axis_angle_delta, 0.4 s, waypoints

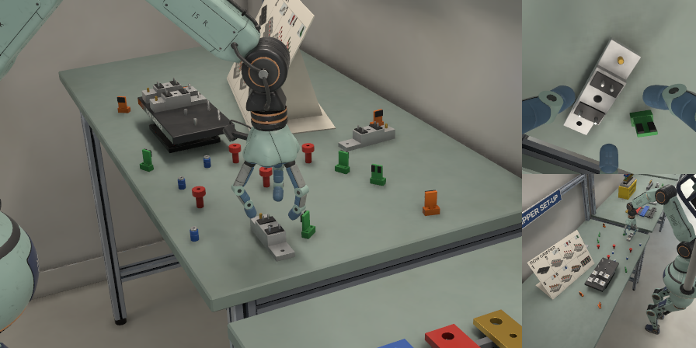R 471 -221 66, 0 0 -100, 100 -2 0, 65, tips 0 -41 147, 35 20 147, -35 20 147. Base. Camera 21 -1386 724, 31 85 -43, 93 -37 -6

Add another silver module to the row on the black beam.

position: 0.0 -0.3 -2.0; rotation: -0.64 -0.43 -0.64 0.1; gripper: 6.6; thumb: 0.0 -0.1 0.0; index: 0.0 0.1 0.0; middle: 0.0 0.0 0.0
